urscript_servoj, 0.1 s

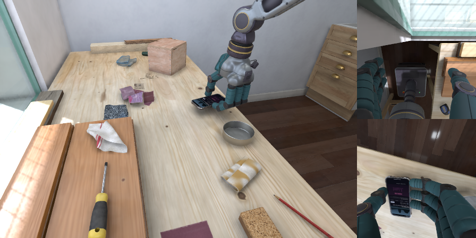R joints -51 -63 -119 76 -67 46 -165, -64 -996 35, 4 -13 -99, -24 96 -14, 71, tips 0 -108 230, 37 -8 216, 0 -9 216, -37 -9 215. L joints -35 52 -15 96 -10 42 123, 647 -92 237, 0 0 -100, 0 -100 0, 202, tips 0 120 232, 37 -117 234, 0 -117 234, -37 -117 234. Torso joints 172. Camera 317 -334 480, -22 -79 -58, -97 26 2
servoj([-0.8849, -1.0924, -2.0848, 1.3259, -1.1624, 0.8010, -2.8756]) # right
rq_move(165) # right
set_thumb([0.000, -0.108, 0.230]) # right
set_index([0.037, -0.008, 0.216]) # right
set_middle([0.000, -0.009, 0.216]) # right
set_ring([-0.037, -0.009, 0.215]) # right
servoj([-0.6037, 0.9016, -0.2555, 1.6830, -0.1747, 0.7289, 2.1385]) # left
rq_move(0) # left
set_thumb([0.000, 0.120, 0.232]) # left
set_index([0.037, -0.117, 0.234]) # left
set_middle([0.000, -0.117, 0.234]) # left
set_ring([-0.037, -0.117, 0.234]) # left
set_torso([0.172])

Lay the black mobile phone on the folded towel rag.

servoj([-0.8712, -1.0796, -2.0803, 1.3504, -1.1629, 0.7934, -2.8666]) # right
rq_move(184) # right
set_thumb([0.000, -0.078, 0.235]) # right
set_index([0.037, -0.018, 0.209]) # right
set_middle([0.000, -0.019, 0.208]) # right
set_ring([-0.037, -0.019, 0.209]) # right
servoj([-0.6032, 0.9007, -0.2555, 1.6839, -0.1747, 0.7283, 2.1379]) # left
